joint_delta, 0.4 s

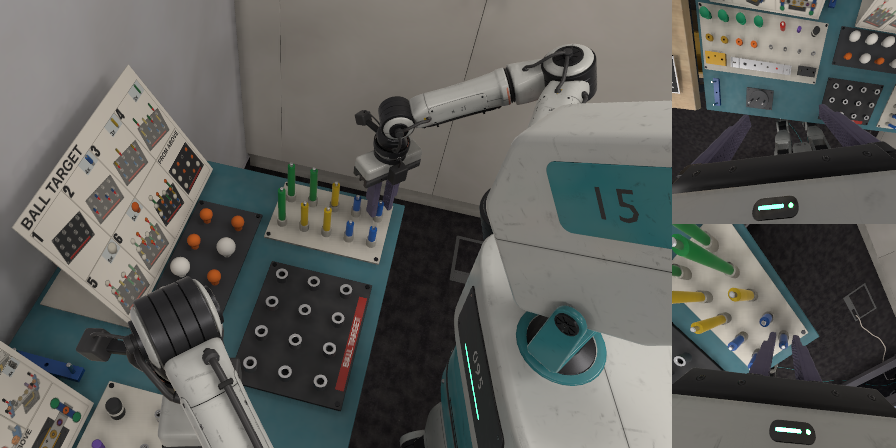R joints 72 122 -94 124 -93 68 -117, 189 -526 897, 1 0 -100, -88 -48 0, 30. L joints 121 14 -90 71 116 -107 60, 470 59 1216, 0 0 -100, 0 -100 0, 128. Torso joints 400. Camera 374 313 1949, -7 -60 -80, -100 4 6

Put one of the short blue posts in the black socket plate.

R498497495499496493502470
